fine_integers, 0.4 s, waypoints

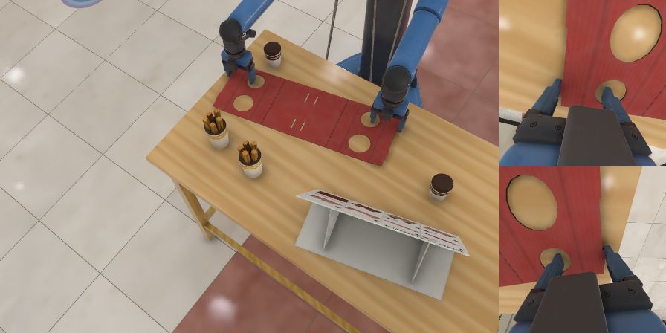R 463 -296 15, 0 0 -100, 10 -100 0, 79. L 413 228 14, 0 0 -100, 9 -100 0, 79. Camera 1313 466 1436, -34 -34 -88, -52 85 -12
46266,-29632,1459,31347,1542,-2,7880,41286,22776,1379,31347,1447,6,7907

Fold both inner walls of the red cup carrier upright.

45835,-28566,3084,31376,1446,8,7751,41329,21557,3018,31323,1439,13,7827
